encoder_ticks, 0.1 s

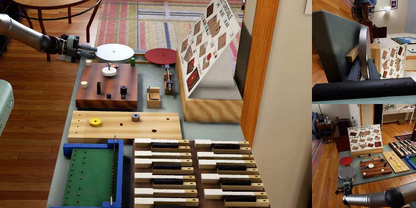R joints -99 88 -43 57 -47 57 38, 381 639 784, 99 -1 -15, 15 0 99, 19. Torso joints 484. Base. Camera 542 -1275 1673, 5 86 -51, 100 -4 5
926,3054,1561,2691,1508,2692,2484,19,484,0,0,2048

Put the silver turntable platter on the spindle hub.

922,3039,1561,2707,1506,2685,2478,0,485,0,0,2048
